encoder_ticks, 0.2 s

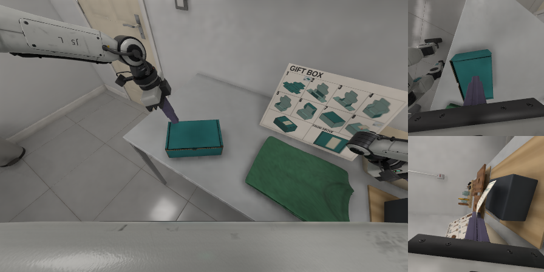R joints 84 72 -127 84 50 -112 59, 224 -707 136, -59 -77 -23, 14 18 -97, 0. L joints 115 29 -129 91 -56 54 137, 507 115 163, 2 -26 -97, 100 6 0, 0. Torso joints 402. Base. Head 0 54. Camera 142 0 561, 58 0 -81, 0 -100 0
3000,2866,598,3000,2611,774,2718,0,3354,2380,580,3084,1413,2658,3607,0,402,0,0,2048,2049,2666

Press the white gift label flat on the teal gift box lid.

3071,2803,543,3012,2661,737,2734,0,3354,2379,580,3084,1413,2658,3607,0,402,0,0,2048,2047,2666
